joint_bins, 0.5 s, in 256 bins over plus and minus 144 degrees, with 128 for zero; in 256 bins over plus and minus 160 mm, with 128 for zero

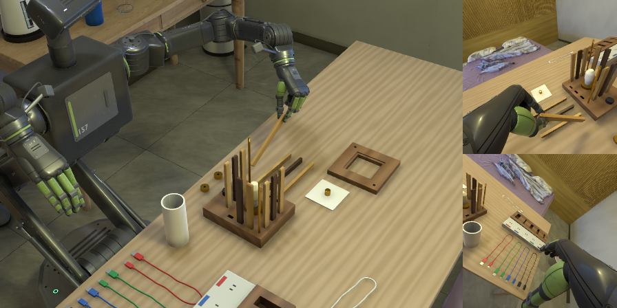R joints 7 115 30 117 -72 78 -142, 368 -325 307, 0 0 -100, 100 0 0, 96, tips 15 -12 123, 21 106 124, 4 106 125, -13 107 122, -28 104 102. L joints 81 74 -64 98 99 -65 22, 501 324 164, -5 -38 -92, -99 15 -1, 0, tips 15 -38 124, 16 -55 126, 7 -45 63, -10 -43 56, -22 -42 51. Torso joints 261. Base. Camera 1195 -809 1128, -47 61 -64, 80 59 -3

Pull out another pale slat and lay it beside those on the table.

128 128 128 128 128 128 128 255 128 128 128 128 128 128 128 128 128 128 128 128 128 128 128 116 137 125 133 138 146 128 1 128 128 128 128 128 128 128 128 128 128 128 128 128 128 128 128 128 128 128
